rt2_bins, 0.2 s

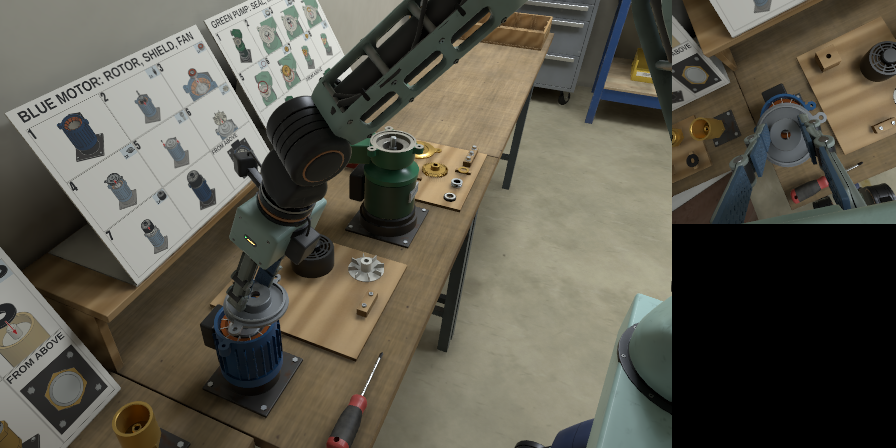R 547 150 210, 39 -2 -92, -5 -100 0, 42. Camera 167 527 719, 43 -67 -61, -84 -54 -1

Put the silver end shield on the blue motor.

0 144 128 120 129 128 125 194
